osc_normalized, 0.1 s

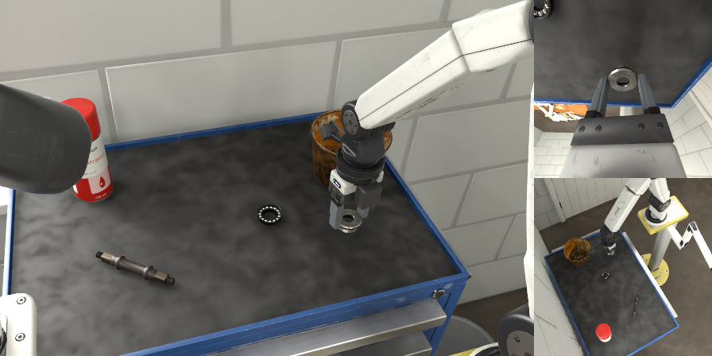R 447 65 58, 0 0 -100, 21 -98 0, 42. Camera -85 383 679, 70 -24 -67, -29 -96 3

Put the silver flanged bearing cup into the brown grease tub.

[0.091, -0.021, 0.107, 0.000, 0.000, 0.026, 0.06]
